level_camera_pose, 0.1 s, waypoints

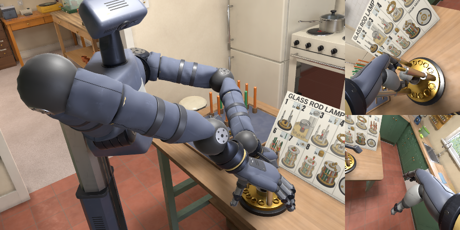R 142 551 541, 0 100 0, 100 0 -3, 96, tips 15 -12 123, 21 106 124, 4 106 125, -13 107 122, -28 104 102. L 245 780 890, -8 99 12, -83 0 -55, 15, tips 15 -26 124, 15 -67 125, 6 -45 63, -11 -43 56, -22 -42 51. Base. Camera 892, -5 49 87, 99 11 0
R536638385500600500600500497096t500500500i500500500m500500500r500500500l500500500 L561695472492599512417500445015t500500500i500500500m500500500r500500500l500500500 B500500500

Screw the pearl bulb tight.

L561695472495599514407500463001t501490497i501510498m500501501l501502501 B500500499
